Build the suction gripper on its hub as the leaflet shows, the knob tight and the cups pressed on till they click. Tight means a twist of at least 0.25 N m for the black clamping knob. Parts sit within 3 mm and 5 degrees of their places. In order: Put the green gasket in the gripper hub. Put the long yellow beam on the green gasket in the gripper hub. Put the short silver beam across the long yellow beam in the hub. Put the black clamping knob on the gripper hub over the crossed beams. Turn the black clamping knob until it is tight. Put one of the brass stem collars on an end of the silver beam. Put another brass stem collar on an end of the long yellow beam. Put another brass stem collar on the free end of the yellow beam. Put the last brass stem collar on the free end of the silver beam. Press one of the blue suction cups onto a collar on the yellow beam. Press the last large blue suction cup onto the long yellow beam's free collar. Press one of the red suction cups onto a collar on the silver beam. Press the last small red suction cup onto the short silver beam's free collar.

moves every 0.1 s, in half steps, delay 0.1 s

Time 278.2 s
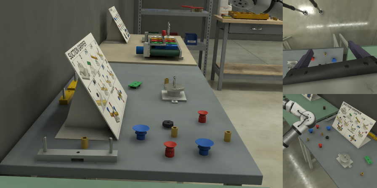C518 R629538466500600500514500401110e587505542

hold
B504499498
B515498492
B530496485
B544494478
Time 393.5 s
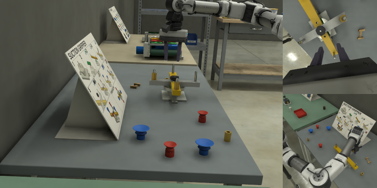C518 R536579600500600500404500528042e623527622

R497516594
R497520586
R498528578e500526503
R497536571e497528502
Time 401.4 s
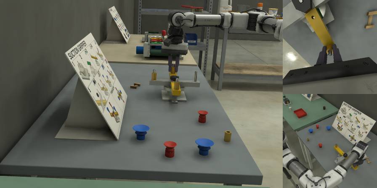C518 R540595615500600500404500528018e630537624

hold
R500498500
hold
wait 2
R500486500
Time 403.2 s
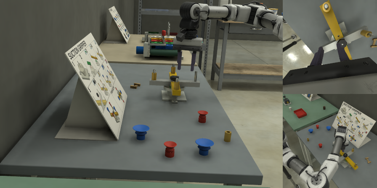C518 R549584575499600501404499528042e625530623

R529506391
R527506392
R526506391
R528508389
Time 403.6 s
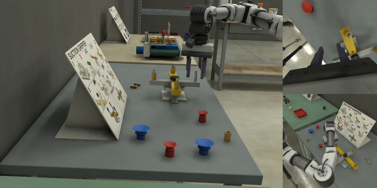C518 R555585554499600501404499528042e614528620

R529510388
R528510389
R528510389
R526508391
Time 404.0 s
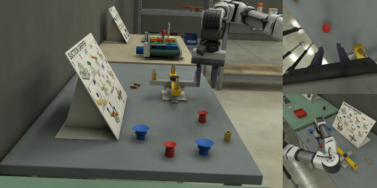C518 R561587528499600501404499528042e596525611

R524508392e408500425
R526508393
R528510394
R525514396
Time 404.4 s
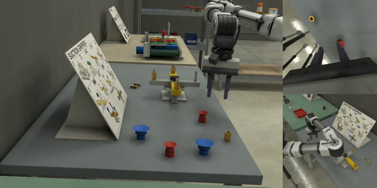C518 R567589505500600501404499528042e576524595

R521520404
R514534428
R511546453
R507546477
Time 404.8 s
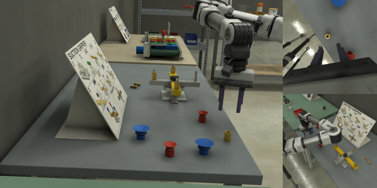C518 R571594486500600501404499528042e563525575

R504536492
R502520499
hold
hold
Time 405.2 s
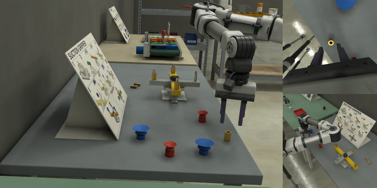C518 R572601483500600500404500528042e560529571

hold
R497510500
R494524499
R494538499
R496544498
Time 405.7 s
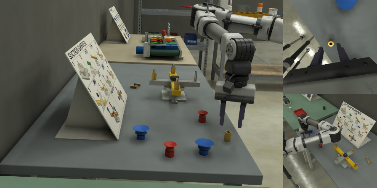C518 R572604483500600500404500528042e560530571

R499542498
R500532500500500500460
R498518501500500500460
R498508501500500500460
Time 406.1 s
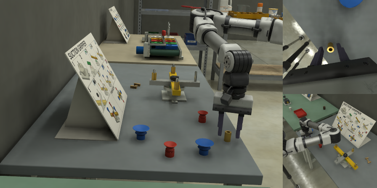C518 R572611482500600500404500528042e559534570

R500502500
R502500499500500500468
hold
R500500500
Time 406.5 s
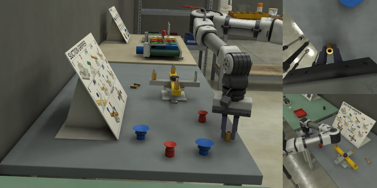C518 R571613482500600500404500528018e559535570

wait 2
R500488500
R500472500
R498452501
R497438502e506476508
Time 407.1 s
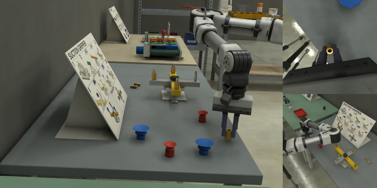C518 R571611482500600500404500528018e559533570

R498446501e505482506
R500464500e503484508
R502482499
hold
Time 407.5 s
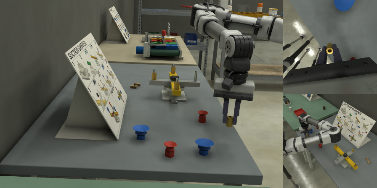C518 R571600483500600500404500528018e560529572

R500500500
hold
R500500503
R498496514
R496492531
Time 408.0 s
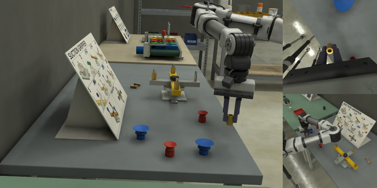C518 R571599483500600500404500528018e561528572

R493486559
R493480585
R491474601
R488474608
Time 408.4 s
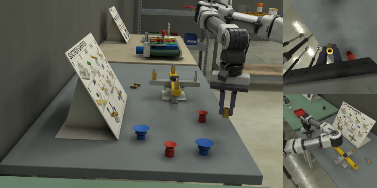C518 R570597491500600500404500528018e568526584

R488474611
R490476610
R488476608
R488476608
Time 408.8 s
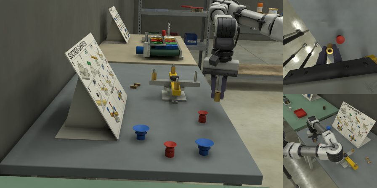C518 R568591514500600500404500528018e588524605

R488474608e608504560
R488474608e606510551
R488474611
R488474611
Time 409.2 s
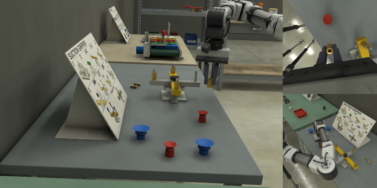C518 R565585540500600500404500528018e611525618

R488476608
R489476605
R489478605
R489480603
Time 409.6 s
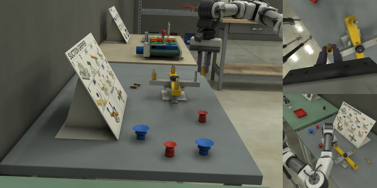C518 R563580563500600500404500528018e630526623

R490490591
R492502575
R496518544
R500528516
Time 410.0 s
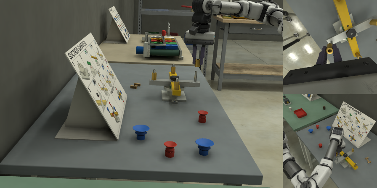C518 R561578582500600500404500528018e640527624

R501520502
hold
hold
hold
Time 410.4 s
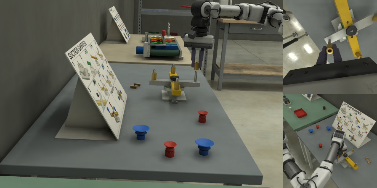C518 R561582584500600500404500528018e641529625

hold
R499504498
R499508496
R499508496
R500506497
R500508500
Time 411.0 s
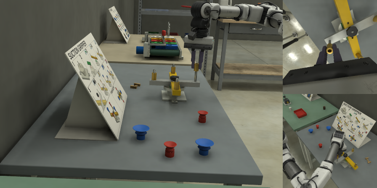C518 R561583584500600500404500528018e641530625

R500510500
R500512500
R500518500
R499524498
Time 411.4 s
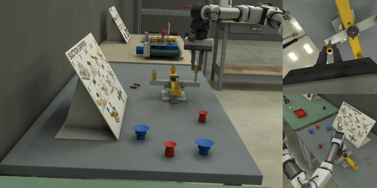C518 R561585584500600501404500528018e641530625

R500530497
R500534497
R500534497
R499526498
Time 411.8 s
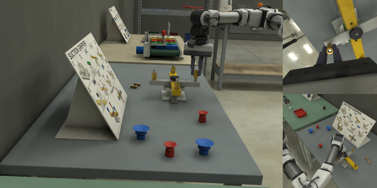C518 R561591584500600501404500528018e641533625

R499516498
hold
hold
R499504498500500500540
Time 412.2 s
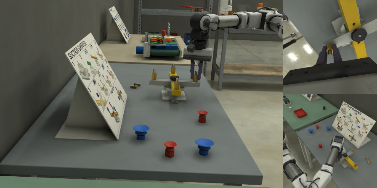C518 R561595584500600501404500528018e641535625

R499504498500500500540
R499502498500500500540
R500502500500500500540
R500500500500500500540
R500500500500500500526
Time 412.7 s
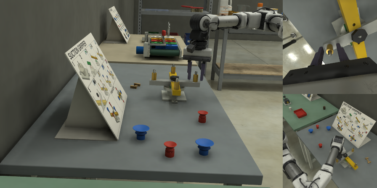C518 R560595583500600500404500528048e640535625

R500500500
hold
hold
hold
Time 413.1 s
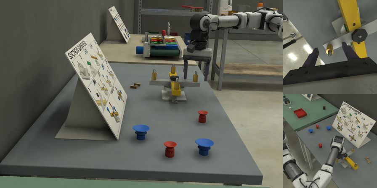C518 R560595583500600500404500528074e641535625

R500486500
R499470498
R495450491
R488442479
